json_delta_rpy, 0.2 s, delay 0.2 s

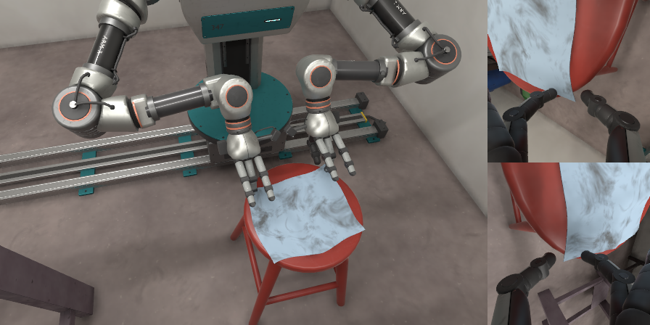R 530 -89 466, 50 5 -86, 86 10 50, 34, tips 0 -27 145, 23 103 129, 0 25 147, -23 103 129. L 505 117 465, 49 6 -87, -86 -10 -50, 32, tips 0 26 145, 23 -103 129, 0 -24 146, -23 -102 129. Base. Camera 936 -194 1135, -58 13 -81, 22 98 0

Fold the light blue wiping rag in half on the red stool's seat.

{"right": {"position": {"x": 0.3, "y": 0.3, "z": -2.5}}, "left": {"position": {"x": 0.0, "y": 0.1, "z": -3.6}}}
